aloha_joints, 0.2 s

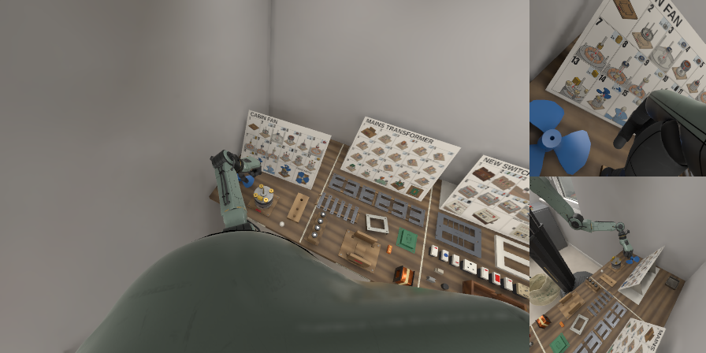R joints 2 24 63 -34 -74 60, 666 -123 101, -13 -4 -99, 52 -86 -3, 16, tips 20 32 148, 20 82 149, 8 52 89, -13 48 79. Torso joints 834. Base. Head -17 57. Camera 96 -21 1001, 52 -16 -84, -30 -95 0
[0.035, 0.413, 1.101, -0.596, -1.296, 1.049, 0.14, 0.020, 0.032, 0.148, 0.020, 0.082, 0.149, 0.008, 0.052, 0.089, -0.013, 0.048, 0.079, 0.834, 0.000, 0.000, 0.000, -0.302, 1.001]

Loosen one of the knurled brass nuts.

[0.030, 0.472, 1.030, -0.661, -1.498, 1.249, 0.09, 0.020, 0.032, 0.149, 0.020, 0.081, 0.150, 0.008, 0.052, 0.090, -0.014, 0.048, 0.080, 0.834, 0.000, 0.000, 0.000, -0.303, 1.000]
